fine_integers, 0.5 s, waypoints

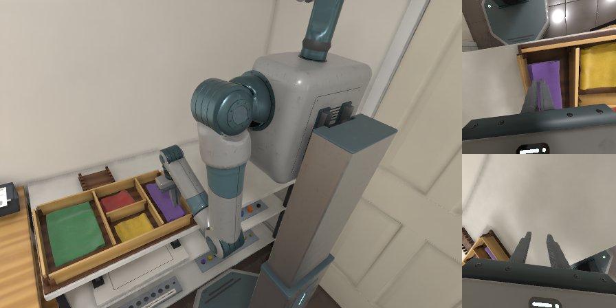R 435 -145 128, 29 24 -93, -71 -59 -38, 40. L 378 192 59, 6 -9 -99, 1 100 -9, 7. Base. Camera -319 550 855, 62 -56 -56, -60 -79 12
43508,-14486,12806,-25157,11863,-2280,4024,37788,19168,5887,93,30821,-1462,666,0,0,0

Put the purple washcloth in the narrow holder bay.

43512,-14488,12805,-25156,11864,-2271,4024,42124,19272,5954,85,30943,-1458,848,-1,-1,0
